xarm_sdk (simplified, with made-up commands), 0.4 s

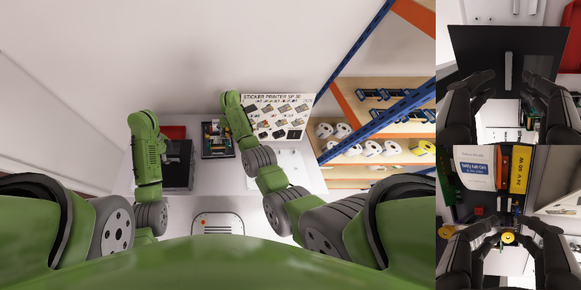R 594 -53 114, 0 0 -100, 16 -99 0, 31, tips 18 -24 146, 18 23 146, -18 16 147, -18 -19 149. L 413 254 183, 0 0 -100, 100 0 0, 46, tips 18 31 147, 18 -31 146, -18 -31 147, -18 31 146. Base. Head 0 60. Camera 101 1 826, 50 0 -87, 0 -100 0
right.set_servo_cartesian([594.0, -53.5, 114.5, 179.8, 0.1, 9.0])
right.set_gripper_position(212)
right.move_thumb(18.4, -24.1, 146.2)
right.move_index(18.4, 23.3, 146.4)
right.move_middle(-18.4, 16.4, 147.4)
right.move_ring(-18.4, -19.2, 149.4)
left.set_servo_cartesian([413.0, 253.9, 182.8, -179.9, 0.1, 90.2])
left.set_gripper_position(308)
left.move_thumb(18.5, 30.7, 146.6)
left.move_index(18.4, -31.0, 146.3)
left.move_middle(-18.4, -31.0, 146.8)
left.move_ring(-18.4, 30.9, 146.4)
base.move(0.0, 0.0, 0.0)
head.move(0.1, 60.0)

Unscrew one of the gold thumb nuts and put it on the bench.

right.set_servo_cartesian([590.8, -48.4, 113.7, 179.8, 0.2, 26.7])
right.set_gripper_position(214)
right.move_thumb(18.4, -24.2, 146.2)
right.move_index(18.4, 23.7, 146.5)
right.move_middle(-18.4, 4.7, 143.1)
right.move_ring(-18.4, -10.1, 147.1)
left.set_servo_cartesian([412.9, 254.0, 182.8, -180.0, 0.0, 90.2])
left.set_gripper_position(314)
left.move_thumb(18.5, 30.9, 146.6)
left.move_index(18.4, -31.9, 146.0)
left.move_middle(-18.4, -31.7, 146.5)
left.move_ring(-18.4, 31.2, 146.1)
base.move(-0.1, 0.1, 0.0)
